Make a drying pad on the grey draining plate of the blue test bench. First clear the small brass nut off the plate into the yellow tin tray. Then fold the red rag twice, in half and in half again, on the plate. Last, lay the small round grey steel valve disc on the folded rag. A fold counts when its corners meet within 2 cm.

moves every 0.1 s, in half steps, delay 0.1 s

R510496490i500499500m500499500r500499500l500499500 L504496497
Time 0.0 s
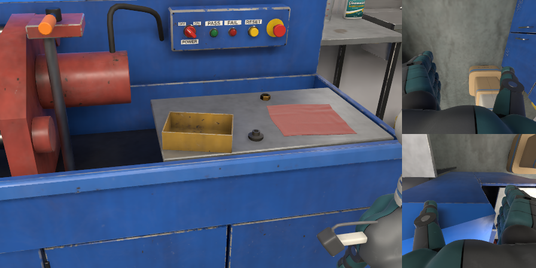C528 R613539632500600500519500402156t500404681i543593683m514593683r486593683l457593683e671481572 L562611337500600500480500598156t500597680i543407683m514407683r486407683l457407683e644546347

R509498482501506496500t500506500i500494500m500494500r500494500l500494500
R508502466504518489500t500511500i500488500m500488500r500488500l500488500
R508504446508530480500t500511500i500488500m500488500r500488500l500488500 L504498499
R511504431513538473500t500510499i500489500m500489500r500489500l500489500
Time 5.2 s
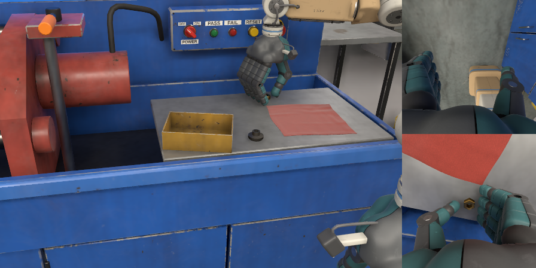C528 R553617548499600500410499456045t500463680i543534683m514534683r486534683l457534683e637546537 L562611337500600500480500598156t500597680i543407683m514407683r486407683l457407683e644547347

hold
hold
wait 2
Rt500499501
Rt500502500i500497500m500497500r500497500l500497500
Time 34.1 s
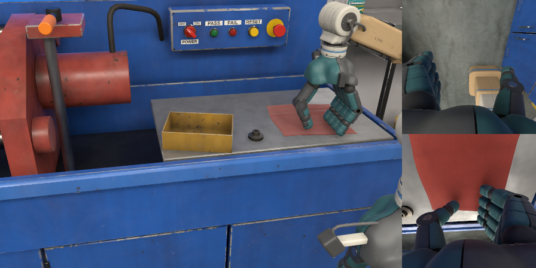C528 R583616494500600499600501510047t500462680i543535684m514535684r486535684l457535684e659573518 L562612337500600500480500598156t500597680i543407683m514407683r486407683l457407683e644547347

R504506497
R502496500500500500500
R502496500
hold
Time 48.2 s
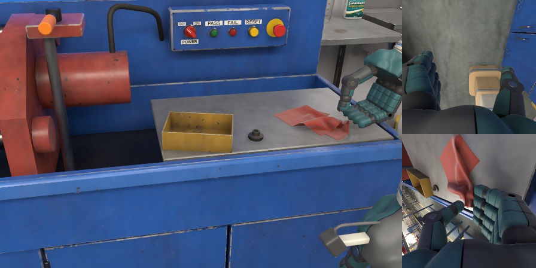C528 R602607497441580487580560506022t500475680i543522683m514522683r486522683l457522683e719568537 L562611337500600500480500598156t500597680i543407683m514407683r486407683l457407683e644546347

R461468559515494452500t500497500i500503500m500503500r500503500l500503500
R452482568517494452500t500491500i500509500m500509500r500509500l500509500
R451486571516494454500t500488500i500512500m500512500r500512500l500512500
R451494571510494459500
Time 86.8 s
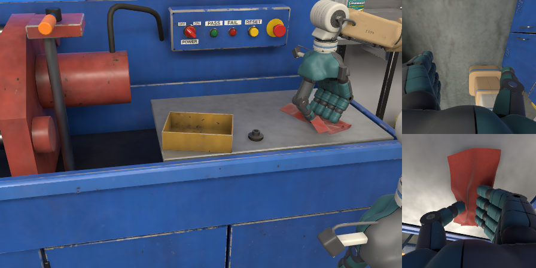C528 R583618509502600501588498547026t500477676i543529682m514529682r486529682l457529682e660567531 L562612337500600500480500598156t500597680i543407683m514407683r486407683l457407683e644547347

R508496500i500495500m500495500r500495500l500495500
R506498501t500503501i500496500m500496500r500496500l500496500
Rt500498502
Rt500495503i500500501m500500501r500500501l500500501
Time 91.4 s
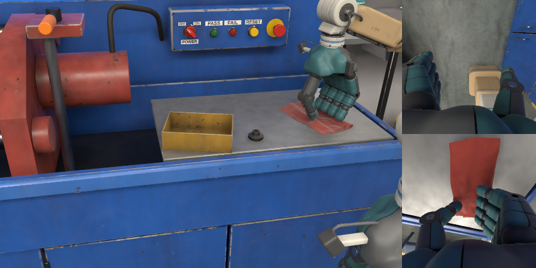C528 R585613505502600501588498547032t500469680i543527683m514527683r486527683l457527683e660568529 L562612337500600500480500598156t500597680i543407683m514407683r486407683l457407683e644547347

R500516482t500504499i500499500m500499500r500499500l500499500
R502512491t500509497i500496499m500496499r500496499l500496499
Rt500501500i500501500m500501500r500501500l500501500
Rt500504499i500498500m500498500r500498500l500498500
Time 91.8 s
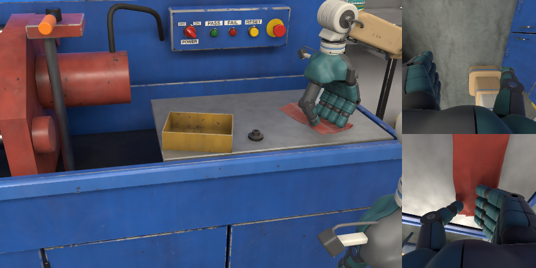C528 R585616500502600501588498547025t500474679i543525683m514525683r486525683l457525683e660571524 L562611337500600500480500598156t500597680i543407683m514407683r486407683l457407683e644547347

R504496497t500496502i500501501m500501501r500501501l500501501
hold
R502502498
R500506498
R500504498
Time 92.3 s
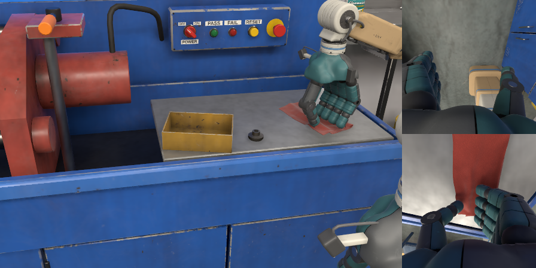C528 R585616500502600501588498547028t500472680i543526683m514526683r486526683l457526683e660571523 L562612337500600500480500598156t500597680i543407683m514407683r486407683l457407683e644547347

R500502498
hold
R504502499
Rt500498501
Rt500497501
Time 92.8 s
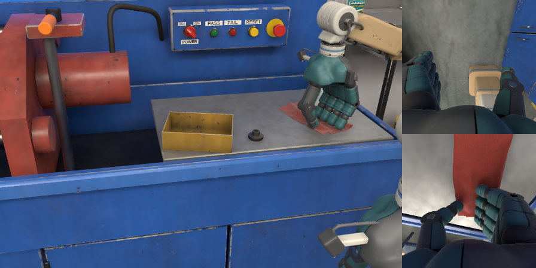C528 R584617500501600501588498548028t500472680i543526684m514526684r486526684l457526684e660572523 L562612337500600500480500598156t500597680i543407683m514407683r486407683l457407683e644547347

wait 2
R504502501t500504501i500495500m500495500r500495500l500495500
R507502503
R511502502t500504500i500495500m500495500r500495500l500495500
R513502504t500505500i500495500m500495500r500495500l500495500
R513504506t500505500i500495500m500495500r500495500l500495500
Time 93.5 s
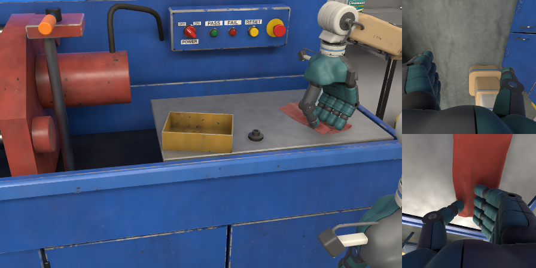C528 R585617500501600501588499548021t500475680i543522684m514522684r486522684l457522684e661572523 L562612337500600500480500598156t500597680i543407683m514407683r486407683l457407683e644547347

R513502506t500505500i500495500m500495500r500495500l500495500
R513502506t500504500i500495500m500495500r500495500l500495500
R511502506t500504500i500495500m500495500r500495500l500495500
R509502504t500504500i500495500m500495500r500495500l500496500
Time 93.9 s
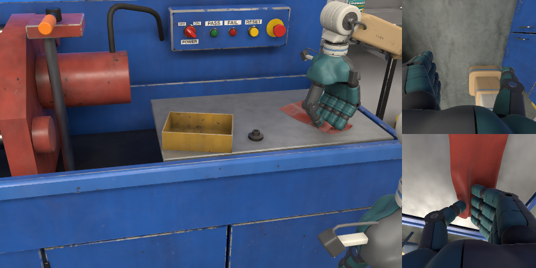C528 R586617501501600501588499548010t500480680i543516683m514516683r486516683l457516683e662572525 L562612337500600500480500598156t500597680i543407683m514407683r486407683l457407683e644547347

Rt500504500i500496500m500496500r500496500l500496500
Ri500496500m500496500r500496500l500496500
R504502501t500503500i500496500m500496500r500496500l500496500
Rt500503500i500496500m500496500r500496500l500496500
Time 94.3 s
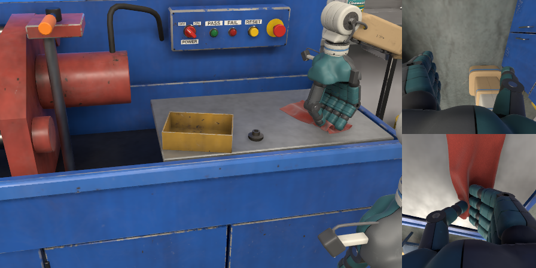C528 R587617501501600501588498548001t500484680i543510683m514510683r486510683l457510683e663572525 L562612337500600500480500598156t500597680i543407683m514407683r486407683l457407683e644547347

Ri500496500m500496500r500496500l500496500
Rt500503501i500496501m500496501r500496501l500496501
Ri500496500m500496500r500496500l500496500
R502494500t500504498i500498499m500498499r500498499l500498499
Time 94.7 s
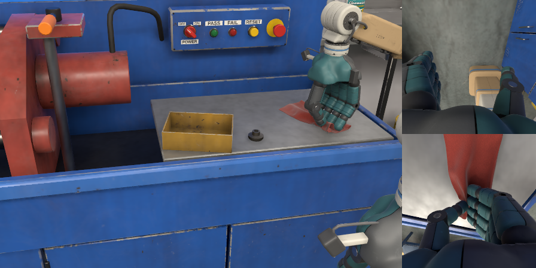C528 R587617501502600501588498548000t500485680i543507684m514507684r486507684l457507684e663571525 L562611337500600500480500598156t500597680i543407683m514407683r486407683l457407683e644547347

R506486501t500513494i500494497m500494497r500494497l500494497
R511476504500502500500t500520491i500491496m500491496r500491496l500491496
R518468507t500520491
R520466508498500502500
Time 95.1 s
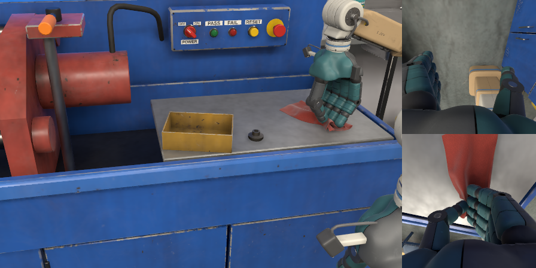C528 R588615502502600501588498547000t500486680i543506684m514506684r486506684l457506684e663571527 L561612337500600500481500598156t500597680i543407683m514407683r486407683l457407683e644547347

R522468510498500502500 L506496499
R520474508498500502500
R511484504498500500500
hold
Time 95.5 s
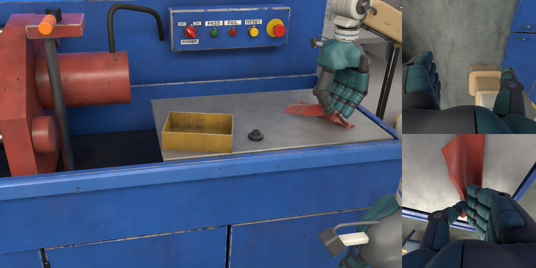C528 R592608504500600500588501547000t500486680i543505684m514505684r486505684l457505684e666568534 L562611337500600500480500598156t500597680i543407683m514407683r486407683l457407683e645547347

hold
hold
hold
hold
hold
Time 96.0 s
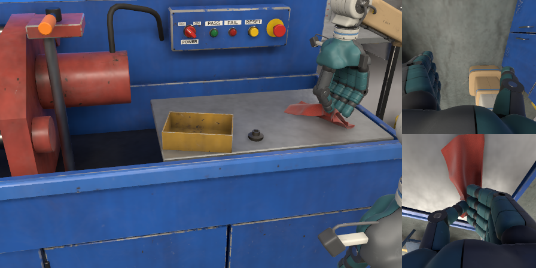C528 R592608504500600499588500547000t500486680i543505684m514505684r486505684l457505684e665567535 L562611337500600500480500598156t500597680i543407683m514407683r486407683l457407683e644547347

hold
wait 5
R495506495502500500500
R486518491
R482524489502500498500
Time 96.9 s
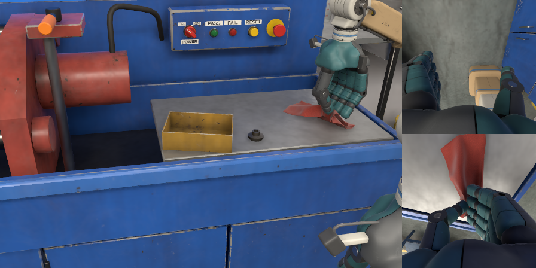C528 R591610503501600500588500547000t500486680i543505684m514505684r486505684l457505684e665568533 L562611337500600500480500598156t500597680i543407683m514407683r486407683l457407683e644547347

R482524491
R486522492502500500500
R493520495
R498510498t500513494i500497498m500497498r500497498l500497498
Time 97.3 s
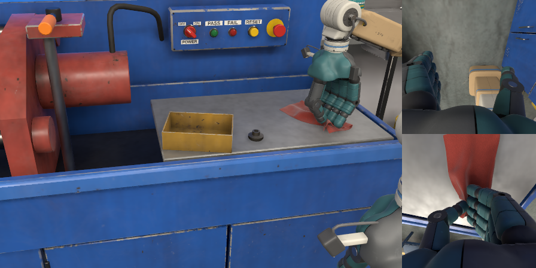C528 R587616502502600501588498547000t500486680i543505684m514505684r486505684l457505684e662570527 L562611337500600500480500598156t500597680i543407683m514407683r486407683l457407683e645547347

Rt500500498i500508499m500506499r500506499l500508499
Rt500491500i500515500m500513500r500515500l500515500
R504498499t500489501i500512500m500513500r500513500l500512500
Rt500489501i500510500m500511500r500511500l500510500
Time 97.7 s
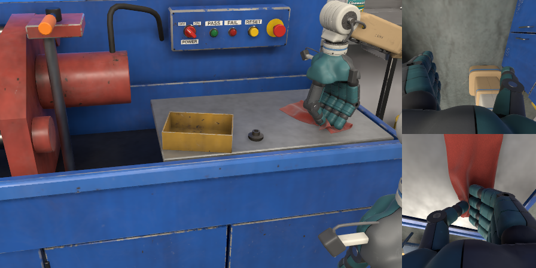C528 R587617502502600501588498547000t500486679i543511683m514511683r486511683l457511683e662571526 L562612337500600500480500598156t500597680i543407683m514407683r486407683l457407683e645547347

Rt500493501i500505500l500505500
Rt500495501m500503500r500503500
Rt500496500
Rt500496500
hold
Rt500497501
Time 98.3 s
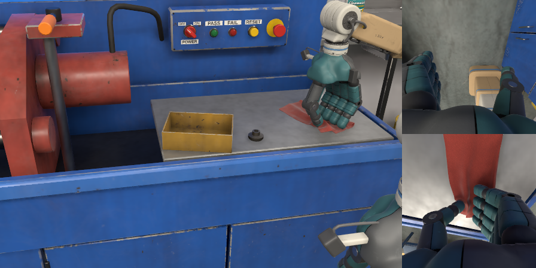C528 R587617502502600501588498547020t500475680i543521683m514521683r486521683l457521683e663571526 L562611337500600500480500598156t500597680i543407683m514407683r486407683l457407683e644547347

Rt500501500
R502494498t500505499i500498500m500498500r500498500l500498500
R499482496500494500500t500509497i500497499m500497499r500497499l500497499
R499470494500484502500
R499474494498468502500t500503499i500501500m500501500r500501500l500501500
R499486494498454502500t500493501i500507500m500507500r500507500l500507500
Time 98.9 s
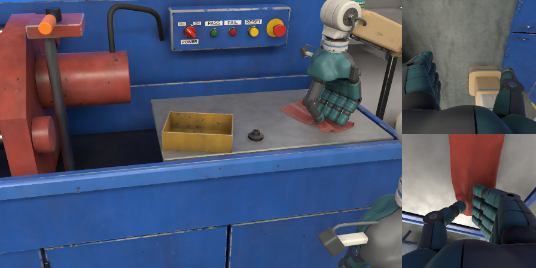C528 R587615501502600501587498550015t500478679i543519683m514519683r486519683l457519683e662570526 L562611337500600500480500598156t500597680i543407683m514407683r486407683l457407683e644547347

R497494493500448502500t500487502i500510501m500510501r500510501l500510501
R496494491500446500500
R496496491500446500500
R498496492500446502500t500495501
